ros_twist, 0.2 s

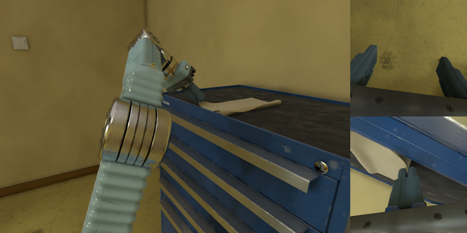R 243 -595 992, -11 -74 -67, 81 32 -49, 2. L 425 202 934, 0 0 -100, 0 100 0, 94. Camera -294 -200 1126, 83 -48 -29, -50 -87 0

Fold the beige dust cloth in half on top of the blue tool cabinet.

right_twist: {linear: {x: 0.001, y: 0.002, z: -0.010}, angular: {x: -0.01, y: 0.01, z: 0.04}}
right_gripper: {position: 0.012}
left_twist: {linear: {x: 0.000, y: 0.000, z: 0.000}, angular: {x: 0.00, y: 0.00, z: 0.00}}
left_gripper: {position: 0.094}
